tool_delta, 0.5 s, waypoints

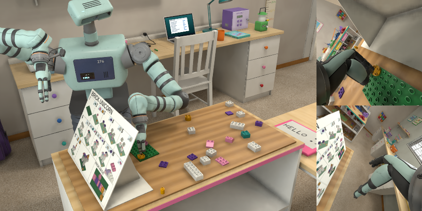R -426 465 1055, 0 100 -3, 15 -3 -99, 81, tips 13 -10 103, 18 89 104, 3 89 105. L -101 752 1082, 0 100 1, -20 -1 98, 0, tips 18 -37 68, 14 -41 105, 5 -36 62. Base. Camera 797, -2 45 89, 100 4 0

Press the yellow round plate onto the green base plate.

R500500500t500500500 L500499519500500500500t500500500i500500500m500500500 B500500500
